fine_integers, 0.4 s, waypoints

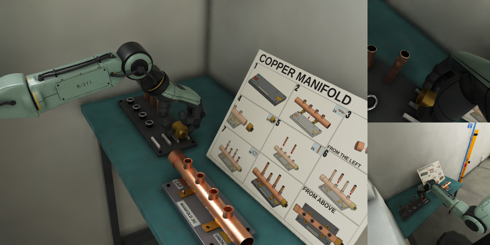R 539 -236 40, 0 0 -100, 89 -45 0, 35, tips 20 29 149, 31 83 150, 8 83 149, -13 48 76. Base. Camera -189 -780 641, 68 49 -54, 59 -81 0
53950,-23602,3987,-26745,-16475,17,3486,1971,2919,14851,3054,8303,14971,829,8326,14931,-1348,4847,7614,0,0,0

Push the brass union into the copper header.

53872,-23664,6066,-26750,-16476,13,1969,2173,5669,14049,2886,6899,14670,710,7028,14531,-1347,4953,7142,-26,0,0
